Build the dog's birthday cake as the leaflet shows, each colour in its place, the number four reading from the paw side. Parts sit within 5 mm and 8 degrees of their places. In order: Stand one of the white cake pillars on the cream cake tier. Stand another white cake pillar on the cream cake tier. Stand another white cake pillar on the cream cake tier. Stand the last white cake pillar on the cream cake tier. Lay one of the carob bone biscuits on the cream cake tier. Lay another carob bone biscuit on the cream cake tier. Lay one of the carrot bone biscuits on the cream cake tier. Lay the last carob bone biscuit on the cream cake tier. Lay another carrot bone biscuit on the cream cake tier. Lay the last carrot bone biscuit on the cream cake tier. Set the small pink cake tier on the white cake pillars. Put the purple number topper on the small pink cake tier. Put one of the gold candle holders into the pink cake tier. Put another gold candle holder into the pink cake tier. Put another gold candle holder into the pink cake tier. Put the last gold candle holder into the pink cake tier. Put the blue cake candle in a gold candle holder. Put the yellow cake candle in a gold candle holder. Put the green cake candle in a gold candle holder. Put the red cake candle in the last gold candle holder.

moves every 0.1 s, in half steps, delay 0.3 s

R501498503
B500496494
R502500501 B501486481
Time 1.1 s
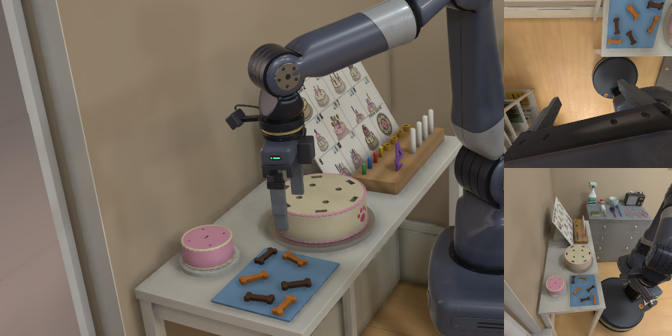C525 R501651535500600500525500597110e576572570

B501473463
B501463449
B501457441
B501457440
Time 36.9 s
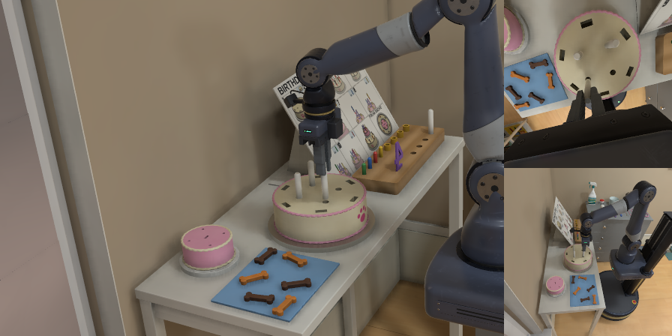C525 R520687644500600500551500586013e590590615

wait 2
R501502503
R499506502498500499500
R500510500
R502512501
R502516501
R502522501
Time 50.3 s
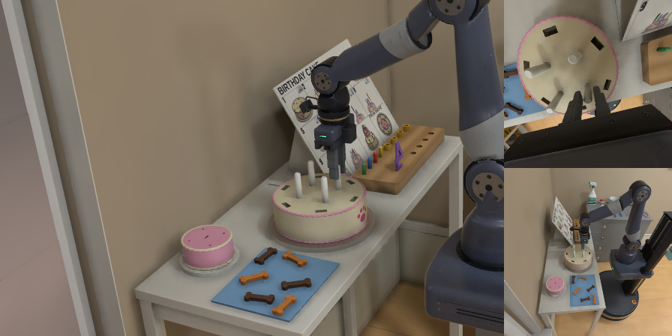C525 R528696659500600500551500586023e587591620

R500456500
R498450495503498508500
R491456482507494517500
R480466456512488526500
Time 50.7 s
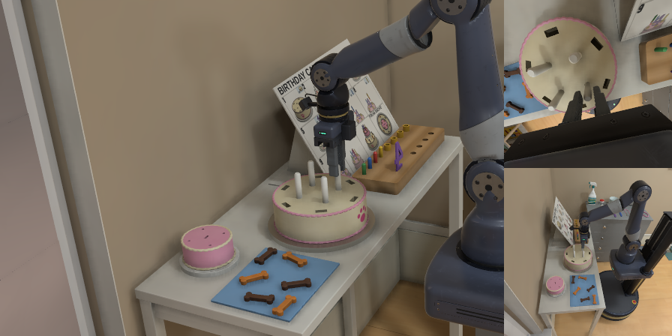C525 R528693659500600500551500586023e588591620

R469478433513480531500
R461490413512474538500
R458502407511472541500
R457512404509472540500
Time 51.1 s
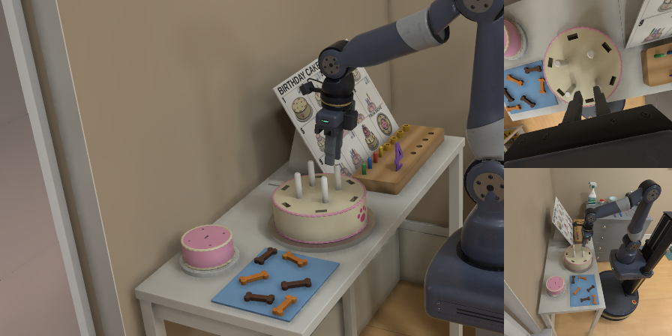C525 R524685652485599506545501589023e598589613

R458518402506472541500
R459522403503474538500
R461528404503476535500
R463536405501476530500
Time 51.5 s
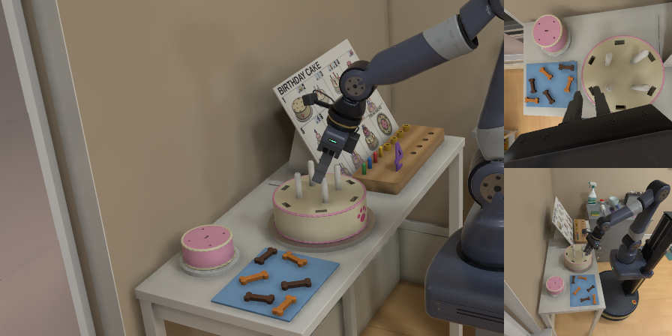C525 R515686632455589508524503597023e610589607

R466544407501478525500
R470554413501480521500
R474562419504482515500
R477570430504486509500
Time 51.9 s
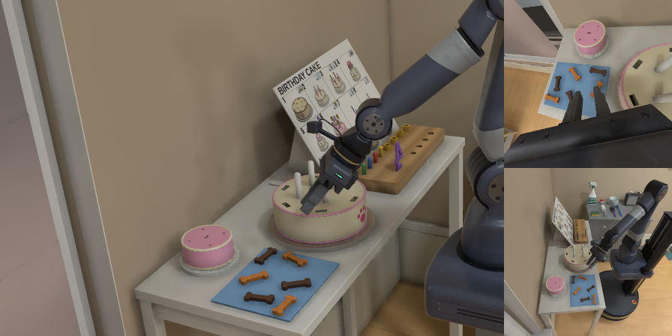C525 R506692611435576500506505600023e607589609

R482574446504490504500
R491562469502494501500
R498546486501496498500
R502528496
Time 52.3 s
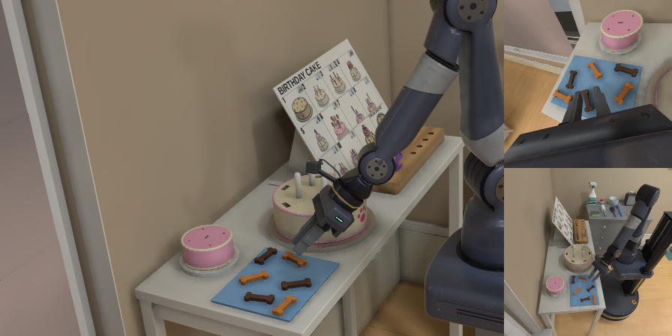C525 R500707596428569495494501600023e586591607

R502514501
R502506501
hold
hold
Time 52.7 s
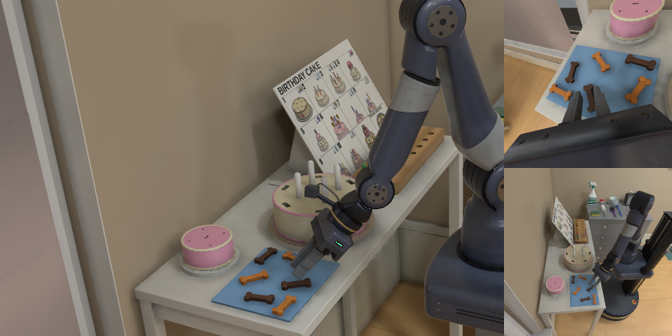C525 R500715593429570494491500600023e571595603

R501500503
hold
hold
hold
hold
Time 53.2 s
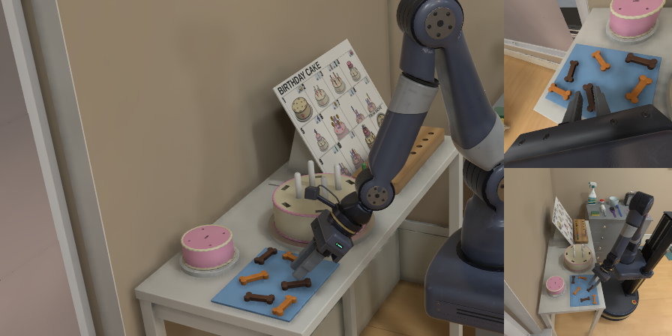C525 R500716593429570494491500600023e570596602

hold
R500510500502500501500
R501520498
R503520499
R502514501
R501510503
R501506503
